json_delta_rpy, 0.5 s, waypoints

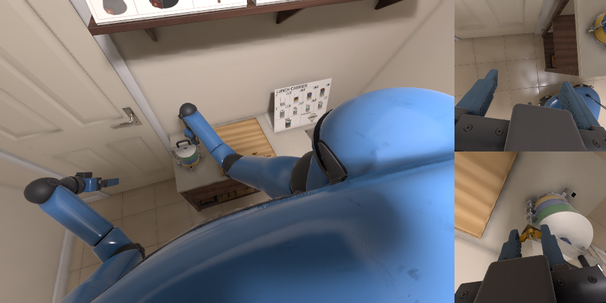R 602 -127 203, 0 0 -100, -49 87 0, 32. L 549 323 278, 38 -20 -90, -48 -88 0, 94. Base. Camera 88 -32 935, 43 -25 -87, -49 -87 0

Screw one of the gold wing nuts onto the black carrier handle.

{"right": {"position": {"x": 0.7, "y": 0.1, "z": 0.5}, "rotation": {"roll": 0.0, "pitch": 0.0, "yaw": 0.9}, "grip": 0.50}, "left": {"position": {"x": -0.1, "y": 0.0, "z": 0.0}}, "base": {"forward": 0.1, "left": -0.2, "turn_left": 0.0}}
